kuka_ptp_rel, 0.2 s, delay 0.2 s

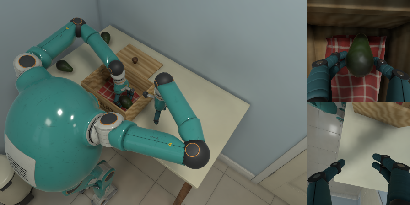R joints 99 107 -60 141 113 -88 40, 313 -295 192, 1 0 -100, 94 33 1, 65, tips 0 -42 145, 12 41 146, -12 41 146. L joints 107 36 -84 117 -97 71 -75, 345 -55 50, 0 -18 -98, -100 1 0, 57, tips 0 41 145, 12 -33 146, -12 -34 147. Torso joints 425. Base. Camera -207 -582 1135, 48 30 -82, 60 -80 6

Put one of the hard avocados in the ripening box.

R: GRIP(65.7)
L: GRIP(65.7)
L: SET_thumb({thumb_x 0.0, thumb_y 2.6, thumb_z 0.1})
L: SET_index({index_x 0.0, index_y -3.1, index_z 0.2})
L: SET_middle({middle_x 0.0, middle_y -3.0, middle_z 0.1})
